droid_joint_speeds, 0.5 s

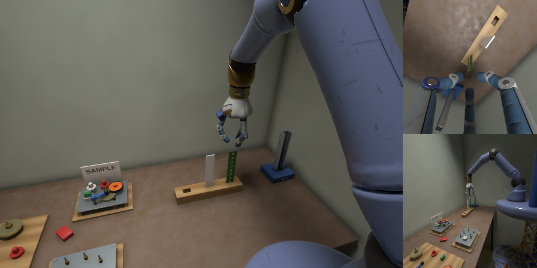R joints -26 35 -21 90 14 58 -16, 555 95 216, 0 0 -100, 96 29 0, 29, tips 0 -23 147, 19 11 147, -20 11 147. Torso joints 592. Base. Camera -51 249 586, 87 -7 -50, -7 -100 2

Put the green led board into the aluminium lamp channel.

[-0.02, 0.05, 0.00, 0.06, 0.03, -0.11, 0.09, 0.79, 0.000, 0.000, 0.000, 0.000, 0.000, 0.000, 0.000, 0.000, 0.000, 0.000, 0.000, 0.000, 0.000]
